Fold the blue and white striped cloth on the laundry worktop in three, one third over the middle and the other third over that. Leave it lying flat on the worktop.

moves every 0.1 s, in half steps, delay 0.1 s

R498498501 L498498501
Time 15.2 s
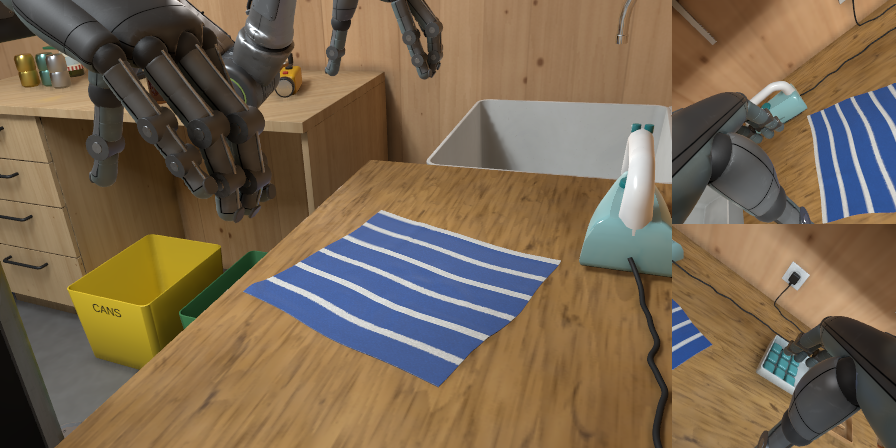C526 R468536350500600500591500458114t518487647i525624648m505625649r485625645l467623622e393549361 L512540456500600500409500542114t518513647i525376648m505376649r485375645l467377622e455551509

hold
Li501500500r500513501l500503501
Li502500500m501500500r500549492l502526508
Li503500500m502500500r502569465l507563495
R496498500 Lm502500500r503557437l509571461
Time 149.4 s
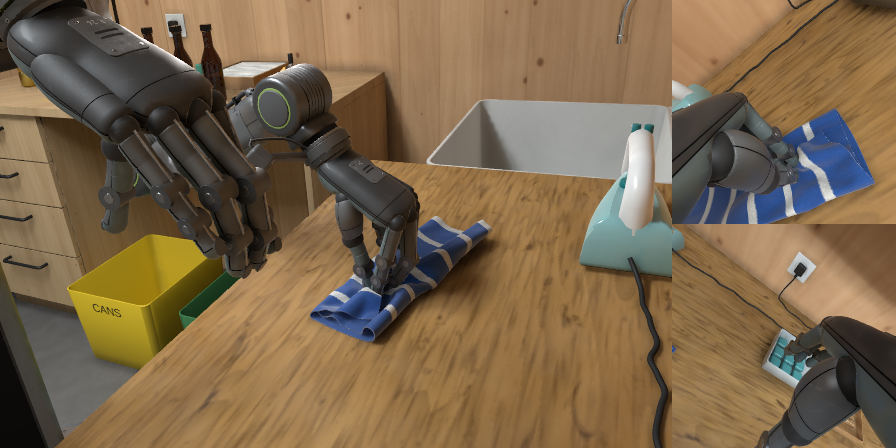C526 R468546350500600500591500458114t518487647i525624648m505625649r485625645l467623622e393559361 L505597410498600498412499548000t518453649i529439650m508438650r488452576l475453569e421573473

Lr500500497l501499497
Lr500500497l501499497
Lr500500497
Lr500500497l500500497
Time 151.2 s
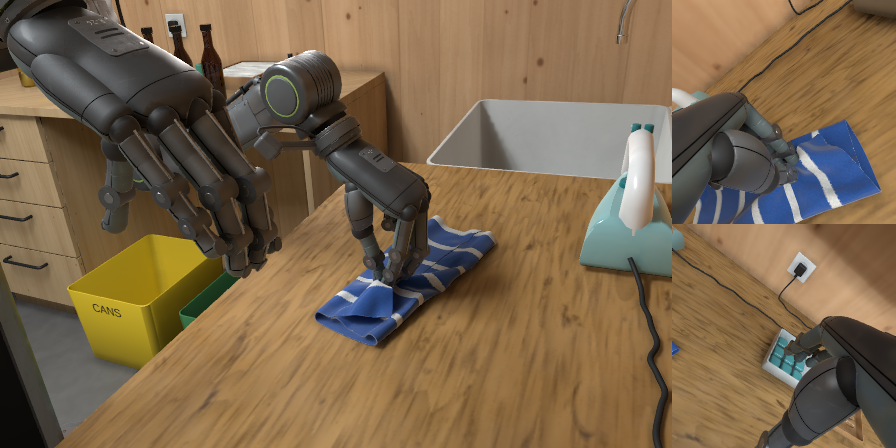C526 R468546350500600500591500458114t518487647i525624648m505625649r485625645l467623622e393559361 L509593407498600498412499548000t518452649i529438650m508438650r488449567l474450561e426570472

L507502492
L510504489
L510508489
L507506492
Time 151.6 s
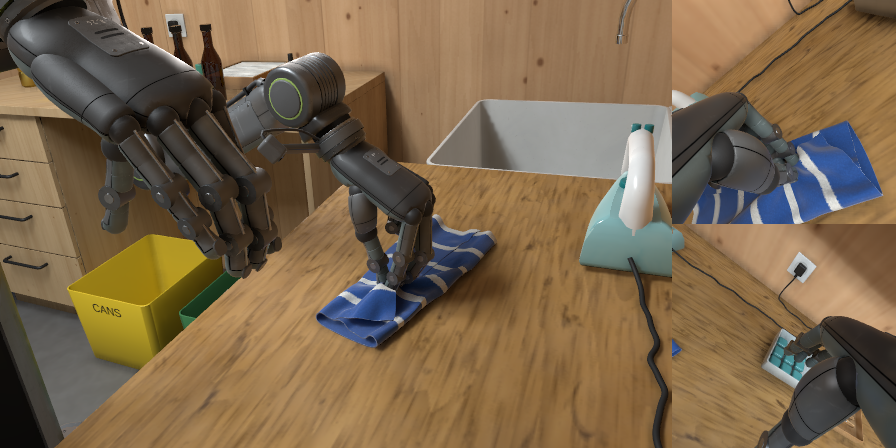C526 R468546350500600500591500458114t518487647i525624648m505625649r485625645l467623622e393559361 L510594406498600499412499548000t518452649i529438650m508438650r488449567l474450561e427569471

hold
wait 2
L500498500i498509497m499509496
L502498499t501491496i499502499m499501497r500501502l501501502
L505498497t500508499i500489501m500488499r500501505l501501504
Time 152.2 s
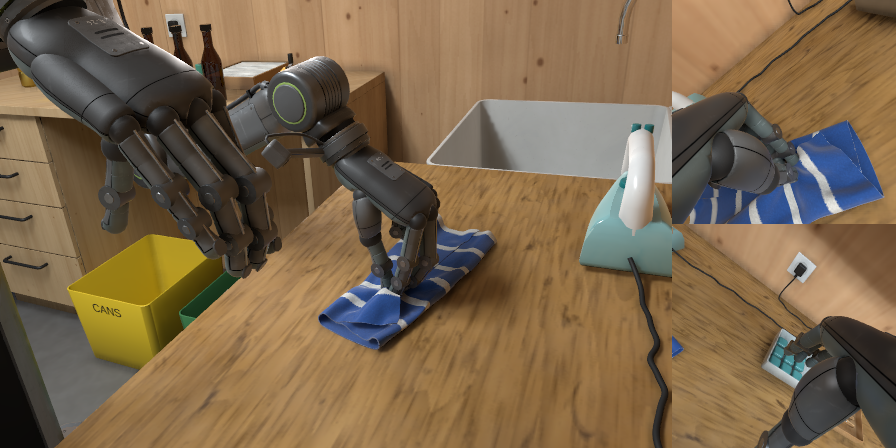C526 R468546350500600500591500458114t518487647i525624648m505625649r485625645l467623622e393559361 L511595405498600499412499548000t518452649i529439650m508438650r488449567l474450561e428568471

L507498497t500520499i501478501m500480499r500503510l501504507
L507498497t500523500i500480500m500480500r500502508l501502507
L507496497t500515500i499486499r500501505l500501505
L507496497497500499500t500505500i499495499r500500503l500500502
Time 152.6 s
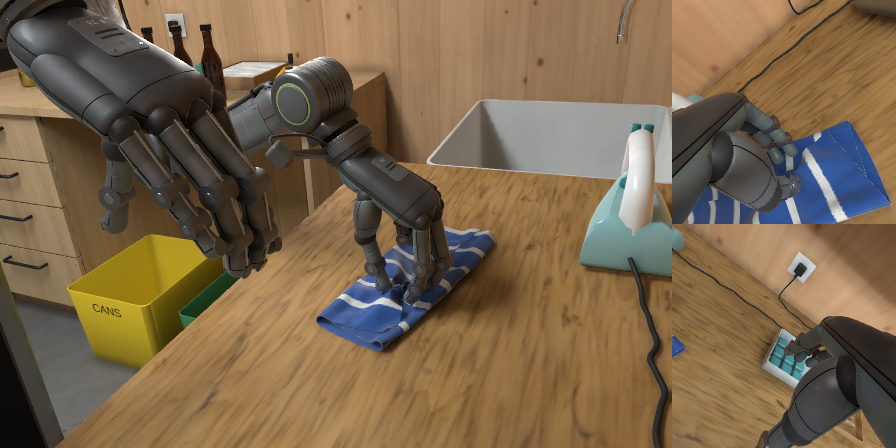C526 R468546350500600500591500458114t518487647i525624648m505625649r485625645l467623622e393559361 L512595404498600499412499548035t518471648i529418650m508418649r488452577l475454569e429567471

L509496496496500497500l500500502
L510496493
L512494492
L514488491500500500500
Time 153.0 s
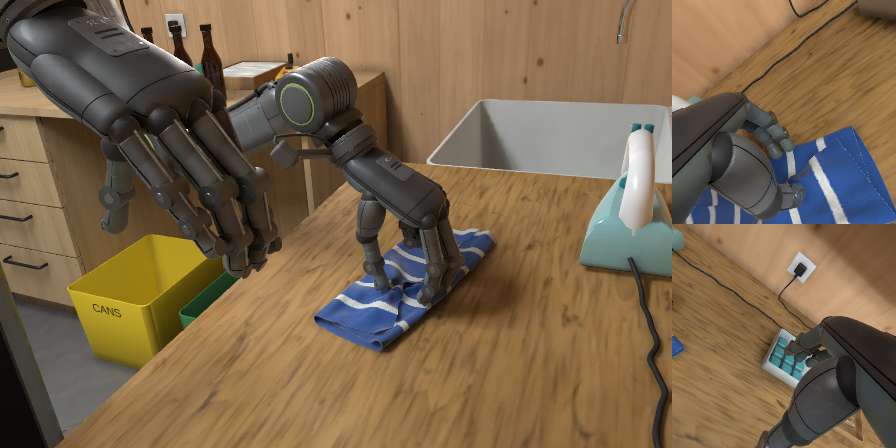C526 R468546350500600500591500458114t518487647i525624648m505625649r485625645l467623622e393559361 L514595403499600497412500548040t518473648i528415650m508415649r488452579l475453571e430566471

L515478491503500501500
L515466491504500505500
L512456497505502506500
L506438523507510510500
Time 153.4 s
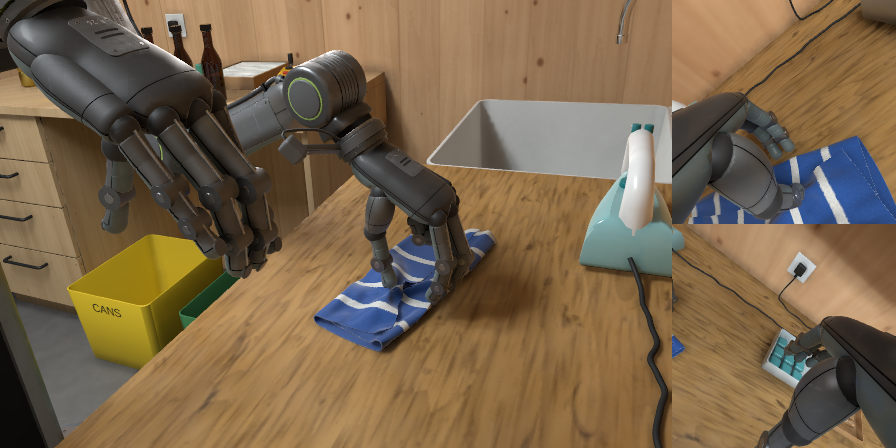C526 R468546350500600500591500458114t518487647i525624648m505625649r485625645l467623622e393559361 L516591401497600499412498548040t518473648i528415650m508415649r488452579l475453571e435562469

L501428555508518512500
L509426582505526511500
L521434598505530511500
L538446610503530507500
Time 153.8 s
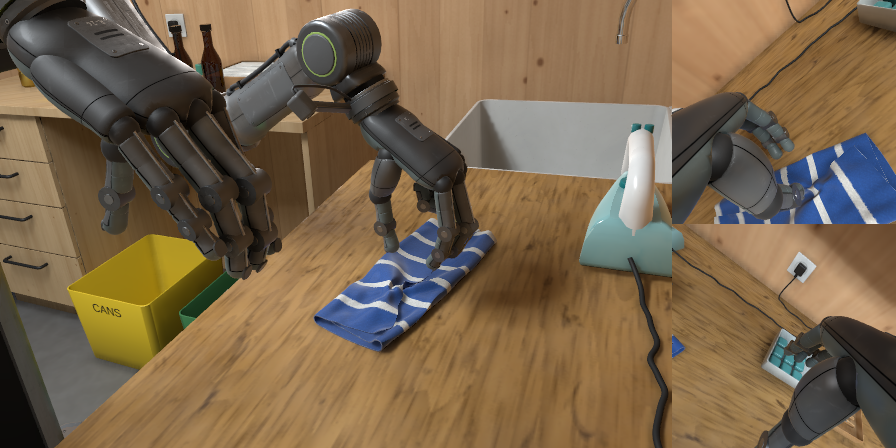C526 R468546350500600500591500458114t518487647i525624648m505625649r485625645l467623622e393559361 L518581409492600503418492556040t518473648i528415650m508415649r488452579l475453571e444560476

L551454620502530504500
L559462627499530503500
L562468632499528503500
L561474635498528501500
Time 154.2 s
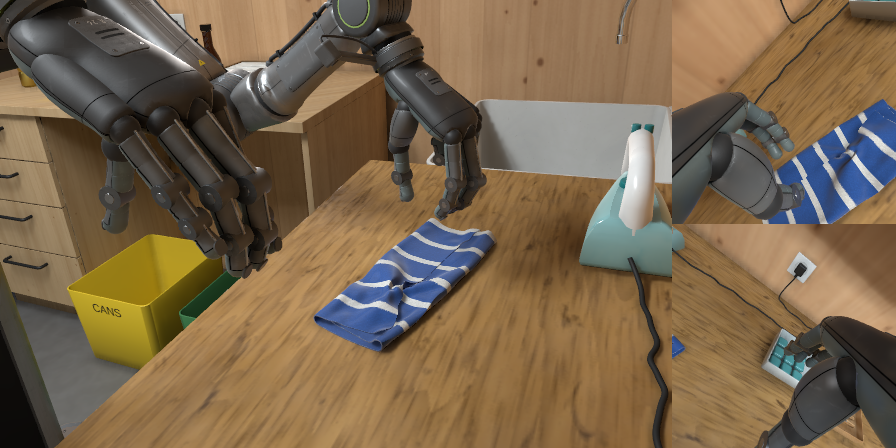C526 R468546350500600500591500458114t518487647i525624648m505625649r485625645l467623622e393559361 L526574428491599505428490569040t518473648i528415650m508415649r488452579l475453571e457556494

L559478636497528499500
L557482637496528497500
L553484638496526497500
L550486640496526497500
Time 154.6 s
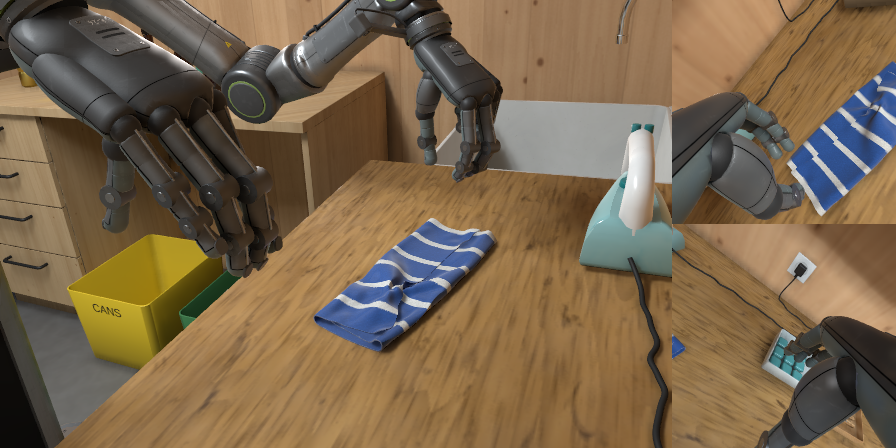C526 R468546350500600500591500458114t518487647i525624648m505625649r485625645l467623622e393559361 L536571449493600506440491580040t518473648i528415650m508415649r488452579l475453571e465551514

L546490633496524497500
L532492598496518497500
L516494554
hold
